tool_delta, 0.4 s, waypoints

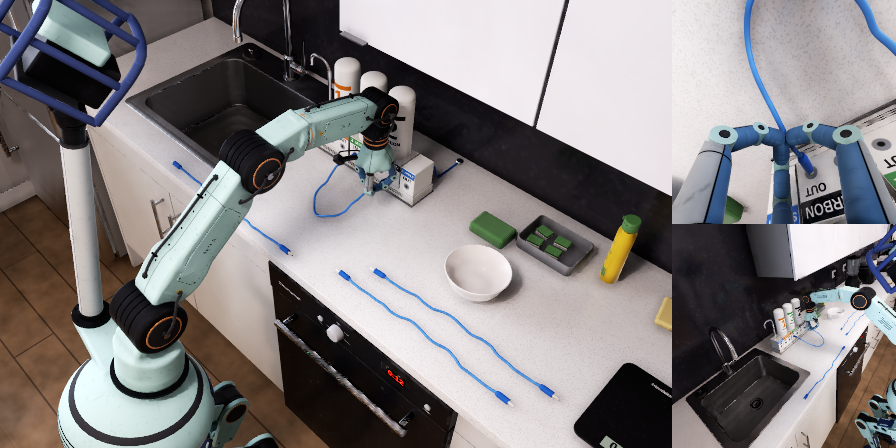R 92 1113 1235, 0 100 0, 31 0 95, 1, tips 0 -8 132, 9 6 133, -6 0 131. Base. Camera 2080, 0 71 71, 100 0 0

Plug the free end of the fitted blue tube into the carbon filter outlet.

R497500501500500507499t500508494i486491488m511497491 B500500500
